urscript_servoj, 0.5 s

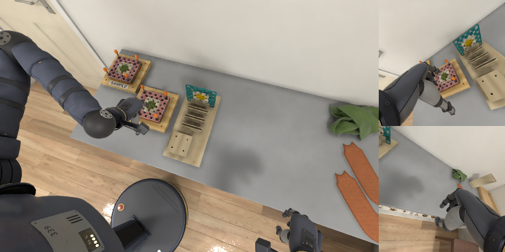R joints 25 89 -32 120 67 -52 32, 470 -386 197, 0 0 -100, 99 12 0, 15, tips 15 26 124, 15 68 126, 6 43 74, -10 40 66, -22 39 59. L joints 98 46 -104 138 56 -100 120, 422 183 213, 1 1 -100, -88 -48 -1, 71, tips 15 12 123, 15 -104 124, 6 -44 74, -10 -40 66, -21 -39 60. Torso joints 709. Base. Camera 368 -139 794, 23 27 -93, 67 -74 -5
servoj([0.4428, 1.5500, -0.5572, 2.0997, 1.1721, -0.9044, 0.5503]) # right
rq_move(215) # right
set_thumb([0.015, 0.026, 0.124]) # right
set_index([0.015, 0.068, 0.126]) # right
set_middle([0.006, 0.043, 0.074]) # right
set_ring([-0.010, 0.040, 0.066]) # right
set_little([-0.022, 0.039, 0.059]) # right
servoj([1.7115, 0.8103, -1.8119, 2.4143, 0.9702, -1.7454, 2.0945]) # left
rq_move(67) # left
set_thumb([0.015, 0.012, 0.123]) # left
set_index([0.015, -0.104, 0.124]) # left
set_middle([0.006, -0.044, 0.074]) # left
set_ring([-0.010, -0.040, 0.066]) # left
set_little([-0.021, -0.039, 0.060]) # left
set_torso([0.709])
set_base([0.000, 0.000, 0.0000])

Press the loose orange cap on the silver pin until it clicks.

servoj([0.4427, 1.5510, -0.5571, 2.1002, 1.1722, -0.9040, 0.5509]) # right
rq_move(214) # right
set_little([-0.021, 0.039, 0.059]) # right
servoj([1.7212, 0.8209, -1.8018, 2.4328, 0.9824, -1.7361, 2.0620]) # left
set_thumb([0.015, 0.013, 0.123]) # left
set_index([0.015, -0.106, 0.124]) # left
set_middle([0.006, -0.043, 0.074]) # left
